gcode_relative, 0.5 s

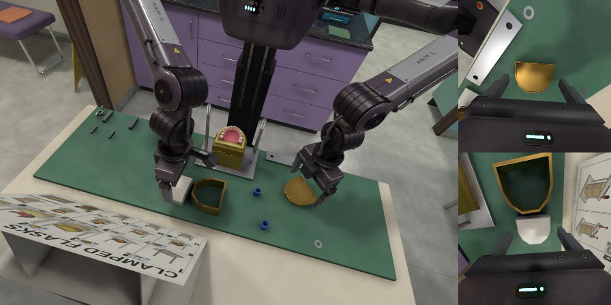R 569 -100 922, 0 0 -100, 100 -3 0, 95. L 467 239 917, 0 0 -100, 79 61 0, 105. Base. Camera 873 47 1466, -63 -6 -77, -24 96 12

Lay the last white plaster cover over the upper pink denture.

T1 G91 G1 X-1.4 Y0.9 Z-18.3 A0.0 B0.1 C-0.5 S94.5
